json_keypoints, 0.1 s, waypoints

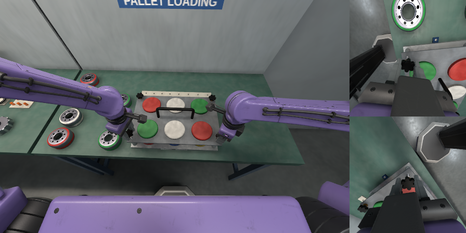R 352 -192 130, 0 0 -100, -87 49 0, 34. L 367 193 133, -1 0 -100, 95 -32 -1, 34. Base. Head 0 57. Camera 120 0 646, 54 0 -84, 0 -100 0
{"right": {"points": [351.7, -191.7, 250.3, 375.0, -205.2, 130.4, 328.3, -178.7, 130.3]}, "left": {"points": [368.3, 192.9, 253.5, 392.9, 184.4, 133.3, 342.1, 201.8, 133.7]}, "base": [0.0, 0.0, 0.000], "head": [0.001, 0.999]}

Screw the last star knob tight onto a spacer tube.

{"right": {"points": [349.4, -191.8, 228.3, 367.3, -202.1, 108.4, 332.0, -181.8, 108.3]}, "left": {"points": [367.7, 192.8, 231.5, 386.7, 186.3, 111.4, 348.3, 200.0, 111.5]}, "base": [-0.2, 0.0, 0.000], "head": [0.003, 0.990]}
